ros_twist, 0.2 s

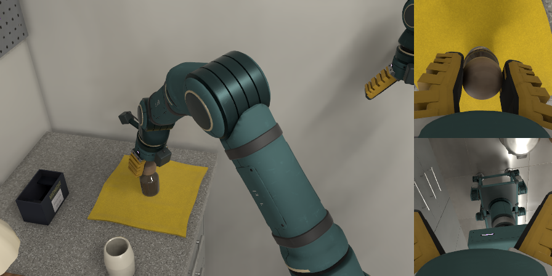R 545 58 284, 0 0 -100, 0 -100 0, 87. L 433 615 95, 20 27 -94, 81 -58 0, 37. Camera -295 315 782, 77 16 -62, 20 -98 0

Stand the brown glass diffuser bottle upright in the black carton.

right_twist: {linear: {x: 0.000, y: 0.000, z: 0.000}, angular: {x: 0.00, y: 0.00, z: 0.00}}
right_gripper: {position: 0.087}
left_twist: {linear: {x: 0.000, y: 0.000, z: 0.000}, angular: {x: 0.00, y: 0.00, z: 0.00}}
left_gripper: {position: 0.027}
